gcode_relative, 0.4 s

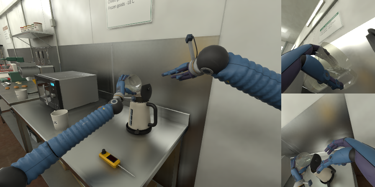R 717 -237 403, 71 60 -36, 60 -79 -14, 60, tips 15 4 143, 24 79 142, 6 79 142, -9 32 70. L 997 -81 290, 78 -61 -10, -37 -33 -87, 104, tips 14 19 141, 22 -100 143, 5 -99 144, -11 -102 138. Camera 127 -16 495, 95 -14 -29, -14 -99 1

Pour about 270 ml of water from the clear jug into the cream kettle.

T2 G91 G1 X-1.2 Y-0.8 Z1.4 A2.6 B-2.9 C0.1 S88.8
